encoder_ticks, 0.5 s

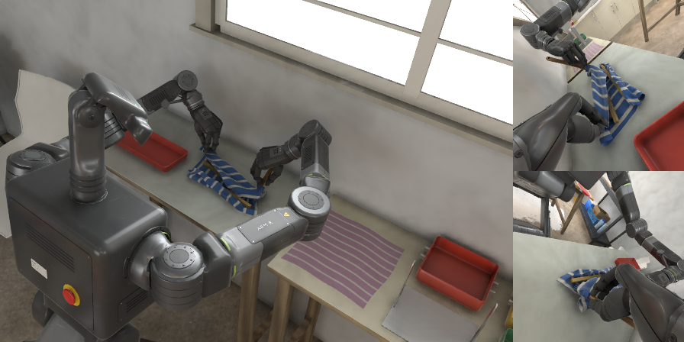R joints 95 20 -83 50 129 -90 -101, 578 -73 850, 4 19 -98, -62 78 13, 4, tips 16 35 124, 23 53 125, 3 55 125, -10 43 56, -22 41 51. L joints 80 24 -45 48 92 -95 -77, 621 181 827, 0 -7 -100, 10 99 -7, 0, tips 13 -45 124, 25 -51 126, 7 -55 127, -10 -43 56, -22 -42 51. Torso joints 180. Base. Camera -319 -608 1757, 65 41 -64, 58 -81 7
3130,2274,1098,2615,3511,1024,900,4,16,35,124,23,53,125,3,55,125,-10,43,56,-22,41,51,2959,2320,1539,2593,3092,964,1172,0,13,-45,124,25,-51,126,7,-55,127,-10,-43,56,-22,-42,51,180,0,0,2048

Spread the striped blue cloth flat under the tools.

3146,2275,1074,2637,3472,1042,953,0,18,73,103,18,32,114,5,39,118,-11,44,55,-21,41,51,2960,2316,1537,2604,3087,968,1185,0,20,-83,101,17,-28,114,4,-30,112,-10,-42,56,-22,-42,51,180,0,0,2048
